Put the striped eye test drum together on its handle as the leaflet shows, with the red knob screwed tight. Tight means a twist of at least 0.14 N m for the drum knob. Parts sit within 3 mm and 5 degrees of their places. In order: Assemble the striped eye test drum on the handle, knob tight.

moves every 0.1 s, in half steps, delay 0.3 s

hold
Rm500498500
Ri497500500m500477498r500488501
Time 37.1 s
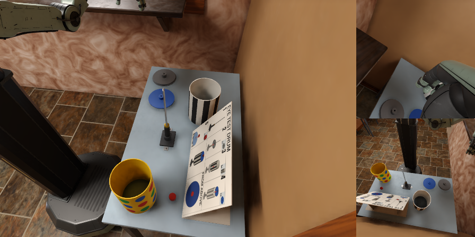C553 R440634533500600501597500475115t519487648i527625649m505626650r484626645e386614462

Ri495500500m501448482r500451492
Ri494500499m502437455r502431465
Ri495500499m502457451r503444438
Rm502483467r504476447
hold
Rm500499493
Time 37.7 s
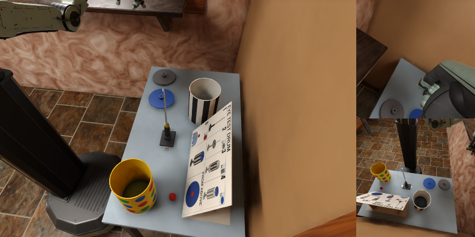C553 R440634533500600501597500474085t519487647i521622650m506561616r484560621e386614462

Ri500501500m500500494
R505504496503498499500t500503501i500498500m500500496
R512514490504496500500t500507501i500494500
R522526484507494499500t500510501i500492500
R530534477512492499500t500510500i500491500
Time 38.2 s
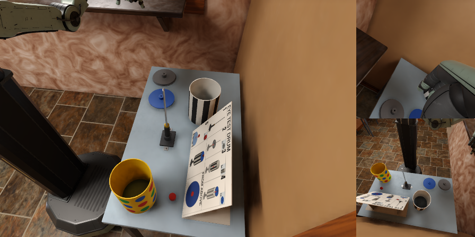C553 R440634533500600501597500475080t520487648i520620650m508553590r487549580e386615462

R538546470516488499500t500510500i500491500
R545554465519486498500t500510500i500490500
R547558461519486498500t500510500i500490500
R549558462520484497500t500511500i500489500
R548558464520484497500t500511500i500496500
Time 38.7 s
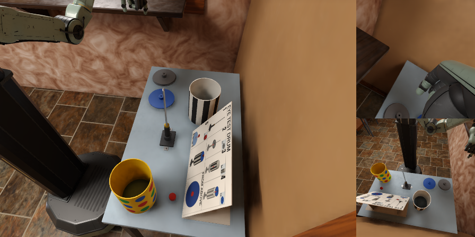C553 R448644528500599512599502483057t520502649i520606650m508553590r487549580e389630449

R548560464521486497500t500509500i500496500
R547562465521486499500t500502500i500495500r500500499
R543564468519488498500t500510499i501484498m500500497r500500497
R539566473517488497500t500501500i500500499m500499500r499500500
R533568474514488498500m500500501r500500501
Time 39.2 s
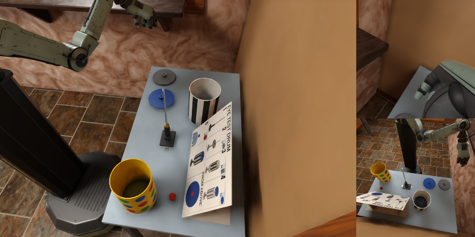C553 R461660518499595530600502498036t520518649i520594650m508553590r487549580e392646429

R529572479512490499500i499507501
R525574481512492499500
R521578486512494499500
R516580490509494500500
R513582493507494499500
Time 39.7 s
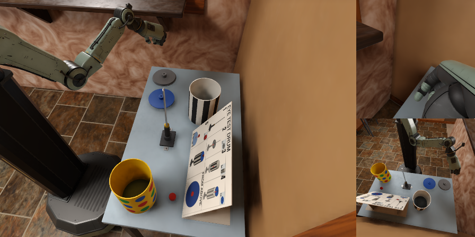C553 R471679512495591542599501510034t520520649i519593650m508552589r487549580e391653415

R508584493505496498500
R508576493504496500500
R509564496504496500500
R506552496
R504538497503498499500
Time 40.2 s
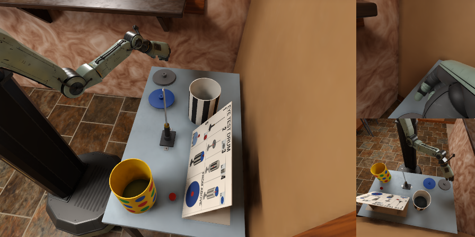C553 R474701509492587548599500516034t520519649i519593650m508552589r487549580e391655410

R503522499
R501508498
hold
hold
R500502500t500502500i500499500
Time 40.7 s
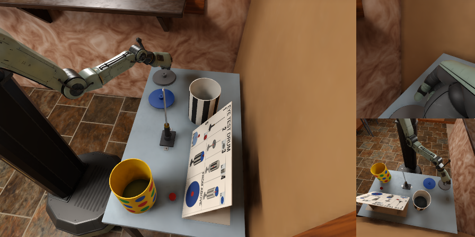C553 R476712509491586550598499518034t520519649i519593650m508552589r487549580e392655410

R500508500t500503500i500498500
R500514500t500507499i501494499m500500499r500500499
R501524498t500502500i500498500m500500501r499500500
R502534496t500503500i500497500m500500499
R503542495t499498500i499501500m500500501
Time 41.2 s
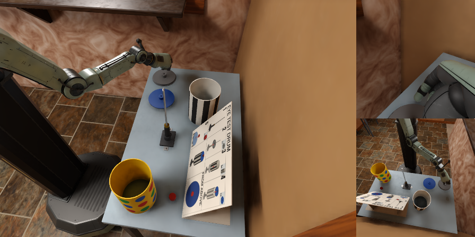C553 R476713509491586550598499518029t520523649i520590650m508553589r487549580e392655410

R505546496
R504544497t500498500i500501500r501500500
R502536496
R501526498
R501518498
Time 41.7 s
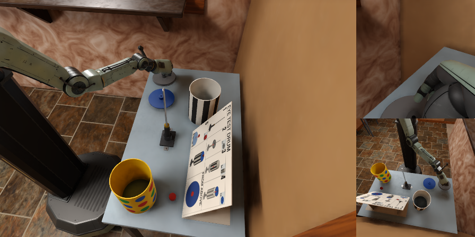C553 R477725508491586550598500518029t519523648i519590650m508552590r486549580e394653412

R501510498
hold
hold
hold
Rt500504500i500497500
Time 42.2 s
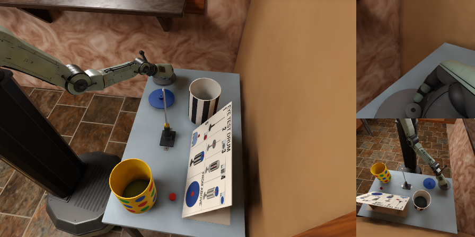C553 R477729507491586550598499518029t520522649i520590650m508552590r487549580e396652413

Rt500505500i500495500
Rt500505500
Rt500504500i500495500
Rt500503500i500495500
Rt499503500i500495500
Rt499504500i500495500
Rt500504500i501495500
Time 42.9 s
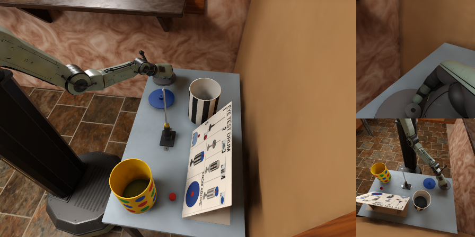C553 R477729507491586550598499518020t520529649i520584650m508552590r487549580e396652413

Rt500504500i500495500
Rt500504500i500499500
Rt501504499i501495499m500500499
Rt501511497i502488496m500500496r500500497
Rt502517495i503481494r500500496
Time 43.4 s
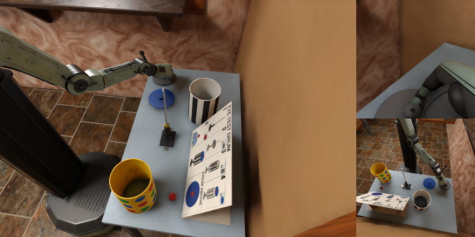C553 R477729507491586550598499518013t519533649i520579651m508552590r487549580e396652413

Rt502518495i503481494m500500496
Rt502518495m500500496r500500497
Rm500500496r500500497
Rm500500496r500500497
Rm500500496r500500497
Rm500500496r500501497
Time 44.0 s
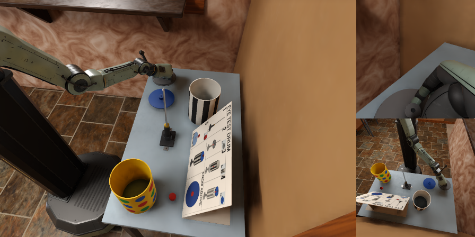C553 R477729507491586550598499518011t520534648i521577650m508553584r487549575e396652413

R500496500
R500484500m500501497r500501497e500484500
R500468500e500466500
R500452500e498460499
R498444499r499502499e496464495
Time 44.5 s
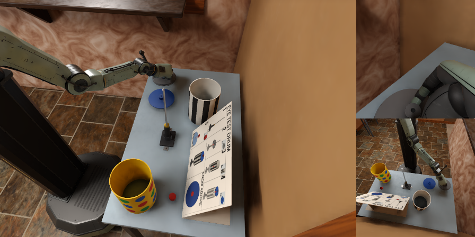C553 R477729507491586550598500518011t519534648i521577650m508553578r487550570e395651413

R498450499e497462496
R498458499e500460500
R500460500e502458501
R500458500e502458501
R501458498e500458500
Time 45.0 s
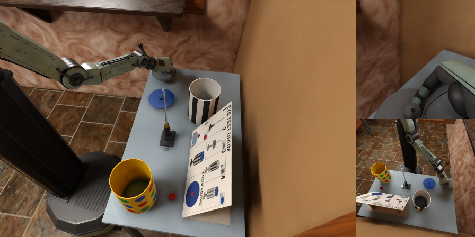C553 R477716507491586550598499518012t519534648i521577650m508554576r486552568e395640412

R501464498e504458502
R500478500e504464505
hold
hold
hold
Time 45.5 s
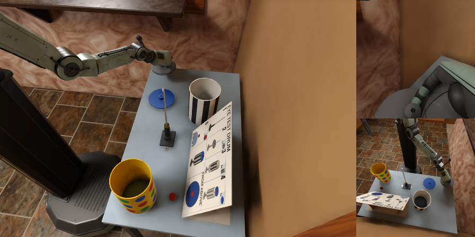C553 R477706507491586550598499518012t519534648i521577650m508554576r486552568e396629413

hold
hold
R499486493
R499474484
R500460478500498500500
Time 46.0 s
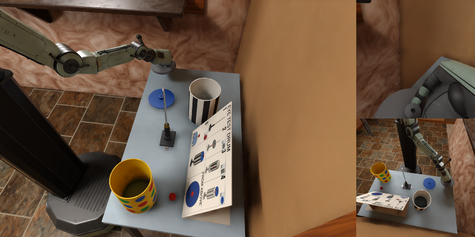C553 R477706507491586550598499518012t519534648i521577650m508554576r486552568e396629413

R501448471
R501438462500496500500
R501430458
R501426458501496503500
R502426456501496503500
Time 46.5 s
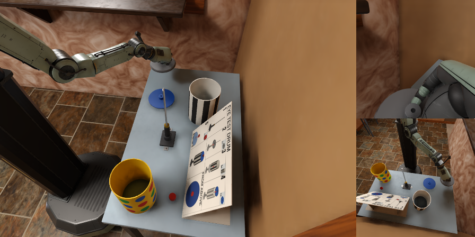C553 R477696502491586550598499519012t519534648i521577650m508554576r486552568e390633405

R500426455500496500500t503518495
R500426455500494500500
R500428455
R500430455499496502500
R502434452499494502500
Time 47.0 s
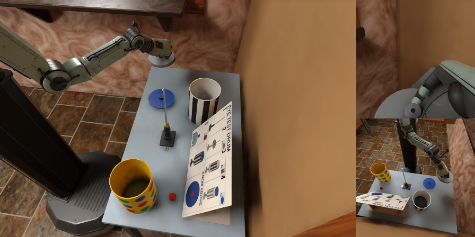C553 R477676490489586550597499522012t519534648i521577650m508554576r486552568e386636397

R501436449
R501440445500496500500
R500446442500496500500
R500452439499496502500
R500458437499494502500
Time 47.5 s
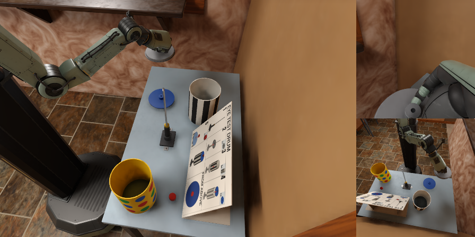C553 R477656475487586549596499526012t519534648i521577650m508554576r486552568e385637393

R500462433
R499464428500496500500
R498468425500496500500
R499472423499496502500t504519495
R498478420499494502500
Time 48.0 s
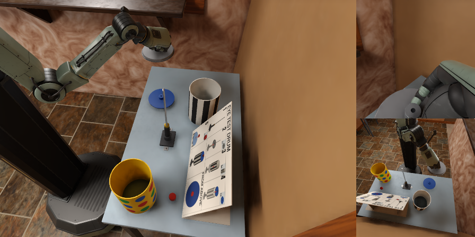C553 R477645457486586549595499530012t519534648i521577650m508554576r486552568e385638388

R499482419
R500484417499496502500
R500482417499496502500
R500484426499496502500
R500486439500496500500
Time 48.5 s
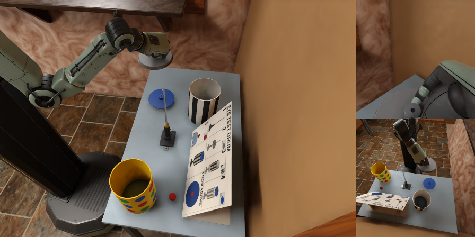C553 R476639437484586548594499533011t520535649i521577650m508554576r486552568e385638382

R500488455
R500492469499498502500
R500496482
hold
hold
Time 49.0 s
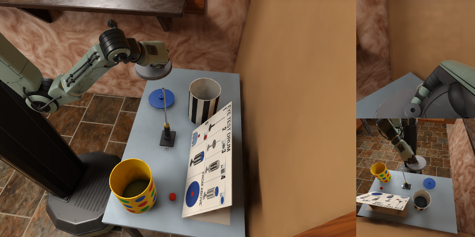C553 R476635420483586548593499536011t520535649i521577650m508554576r486552568e387638378

hold
hold
hold
hold
hold
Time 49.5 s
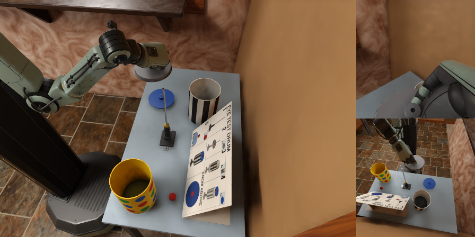C553 R476635419482586547593500536011t520535649i521577650m508554576r486552568e388638378

hold
R502498492
R506498483
R512498472
R518498464
R522500457
R523502451
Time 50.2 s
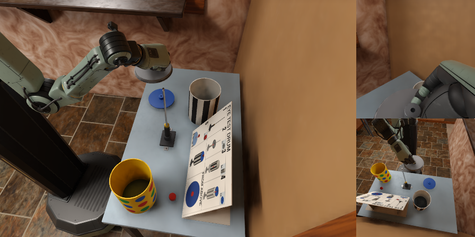C553 R477635415482586547593500536011t520535649i521577650m508554576r486552568e389637377

R525500447
R525500447
R521502455
R516504463
R512506472
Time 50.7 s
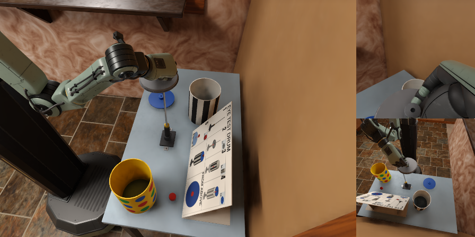C553 R484636402482586548593500536011t520535649i521577650m508554576r486552568e395635372

R510506480
R505502491
hold
hold
hold
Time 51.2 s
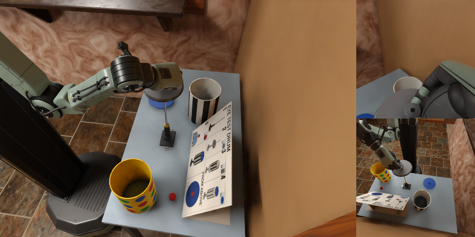C553 R487637395482586548593500536011t520535649i521577650m508554576r486552568e397634370

hold
R500500500
R500502500
R500504500
R500504500
R500506500
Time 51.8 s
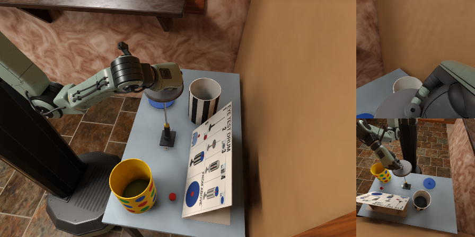C553 R487638395482586547593500536011t520535649i521577650m508554576r486552568e397634370

R500506500
R500504500
R500504500
R500504500
R502502501t501519495
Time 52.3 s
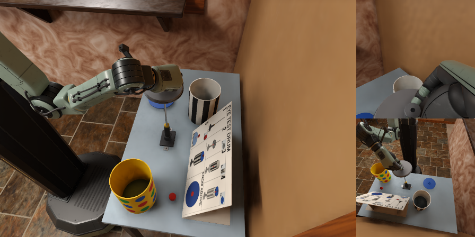C553 R487639395482586547593500536012t521534649i521577650m508554576r486552568e396635370

hold
hold
hold
hold
hold
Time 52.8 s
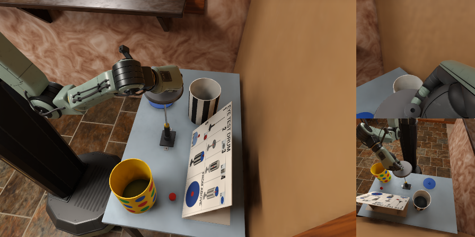C553 R487640395481586547593500536012t520534649i521576650m508554576r486552568e396635370

R500504500
R500508500
R502514501
R502518501
R502522501
R502528501
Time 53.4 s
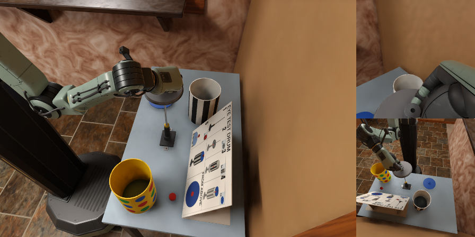C553 R487642395482586547593500536012t520534649i521576650m508554576r486552568e395635370

R502528501
R502528501
R503528499
R501528498t502520494i502484495
R500524500
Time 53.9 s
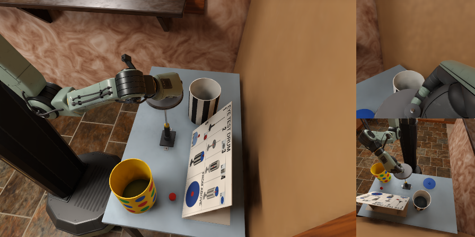C553 R487650395481586547593500536012t520534649i521576650m508554576r486552568e393636371

R502520501
R501516498
R501510498
R502504501
hold
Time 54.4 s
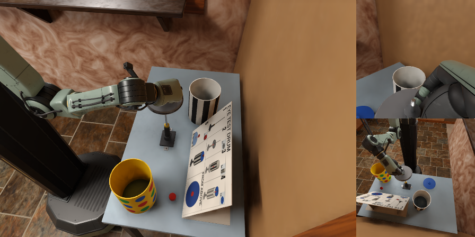C553 R487656395481586547593500536012t520534649i521576650m508554576r486552568e390637371

hold
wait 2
R503506499
R503514499
R500524500
R500532500
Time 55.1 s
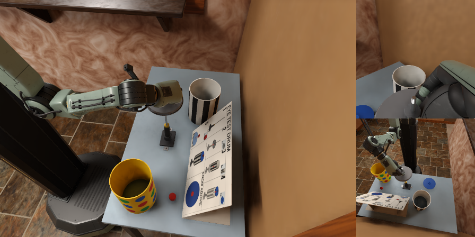C553 R487657395482586547593500536012t520534649i521576650m508554576r486552568e390637371

R502540501
R502546501
R502550501
R503550499
R503550499
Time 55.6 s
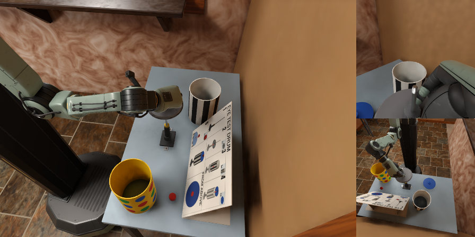C553 R487667395481586547593500536012t520534649i521576650m508554576r486552568e388638372

R501548498
R501548498
R501550498
R501550498
R500548500
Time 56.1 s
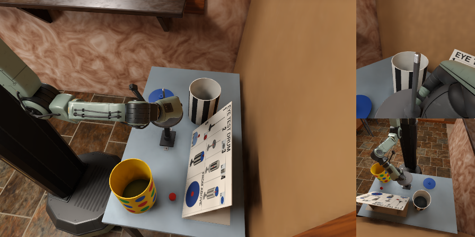C553 R487679395481586548593500537012t520534649i521576650m508554576r486552568e386638372

R500542500
R500534500
R501526498
R503518499
R502512501
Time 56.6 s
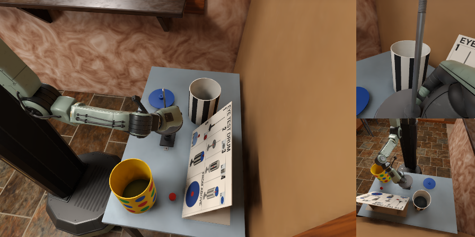C553 R487694395481586548593500536012t520534649i521576650m508554576r486552568e386638372

R502510501
R503510499
R503508499
R502504501
R500504500t500520494
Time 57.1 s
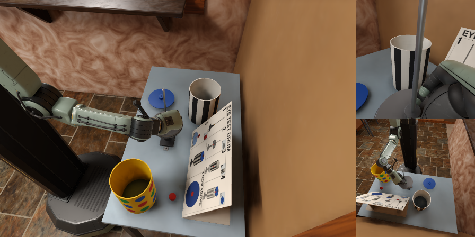C553 R487698395481586547593500536012t520534649i521576650m508554576r486552568e387638372

R502506501
hold
hold
hold
hold
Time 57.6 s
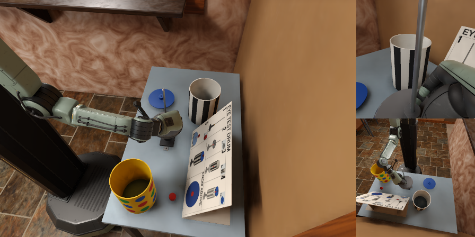C553 R487698395482586548593500536012t520534649i521576650m508554576r486552568e387638372

R500506500
R500508500
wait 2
Rt500510497i501492498
Rt500499500i500499500
R500508500i500501500
hold
Rt499500500i500501500
Rt499499500i500501500
Rt498495500i499505500m500500501r500500501
Rt498491500i499511500m500500502r500498505
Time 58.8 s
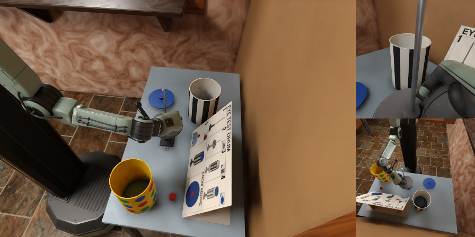C553 R487699395482586547593500536015t522532649i521578650m508554576r486552568e387638372

Rt497487500i498516500m500498509r500499506
Rt497487500i499515500m500498509r500499506
Rt497490500i499511500m500500508r500499506
Rm500501505r501498505
Rt498500500r501498504
Rt500510500i501492500m499500500r500499500
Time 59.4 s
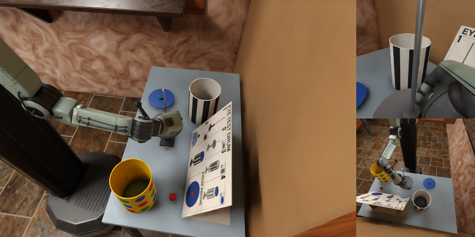C553 R487699395482586547593500536034t520520648i519594650m508552585r486550575e387638372

Rt501518498i502484499m500500496r500500497
Rt501522496i503480497
Rt500513498m500500496r500500496
R501496498t499506500i500498500m500500496r500500497
R504482493t497486502i497514503m500500503r500500504
